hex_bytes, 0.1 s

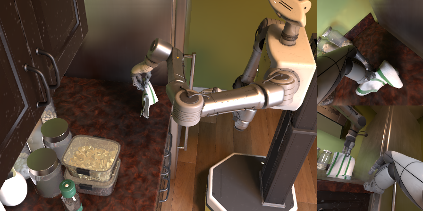R 209 1137 1246, -89 43 17, -33 -84 42, 15, tips 15 29 134, 16 73 136, 7 47 80, -11 43 71. L -62 1031 1232, 14 99 -2, 98 -14 -15, 0, tips 17 -42 134, 26 -53 136, 7 -54 136, -11 -51 132. Camera 2099, 1 69 73, 100 -1 0

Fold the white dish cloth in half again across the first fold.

800800800800800800DA38008008008008008008008008008008008007FF7E980A800800800FFF800800800800800800800800800800800800
